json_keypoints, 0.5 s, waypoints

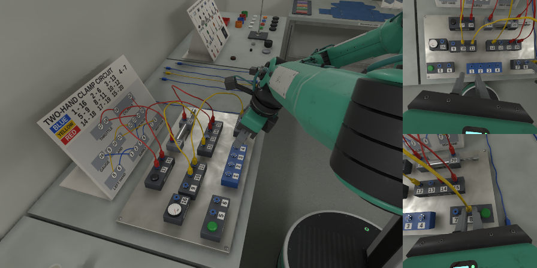R 552 -126 83, 59 6 -81, 10 -99 0, 12. L 521 168 213, 35 -7 -94, -20 -98 0, 26. Base. Camera 456 709 684, 23 -73 -65, -95 -30 -1
{"right": {"points": [481.8, -132.9, 180.3, 550.4, -109.8, 83.3, 553.7, -141.5, 83.3]}, "left": {"points": [479.6, 176.6, 325.3, 516.7, 145.9, 213.1, 525.7, 190.9, 213.1]}, "base": [0.0, 0.0, 0.000]}

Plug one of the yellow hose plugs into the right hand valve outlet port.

{"right": {"points": [482.3, -133.5, 168.0, 551.5, -116.2, 71.0, 553.6, -136.1, 71.0]}, "left": {"points": [478.8, 176.9, 324.7, 515.8, 146.3, 212.4, 524.8, 191.2, 212.4]}, "base": [-0.2, 0.3, 0.000]}
